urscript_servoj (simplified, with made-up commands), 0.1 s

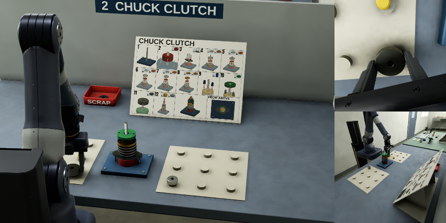R joints -1 24 120 0 36 -5, 358 5 25, 0 0 -100, 9 -100 0, 51. Torso joints 491. Base. Camera -1091 -385 1012, 88 5 -47, 6 -100 0
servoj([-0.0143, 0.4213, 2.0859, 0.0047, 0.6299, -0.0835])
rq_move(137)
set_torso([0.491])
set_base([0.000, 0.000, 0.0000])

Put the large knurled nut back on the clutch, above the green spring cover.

servoj([-0.0149, 0.4134, 2.0837, 0.0040, 0.6401, -0.1129])
rq_move(166)
set_base([0.000, 0.000, -0.0003])
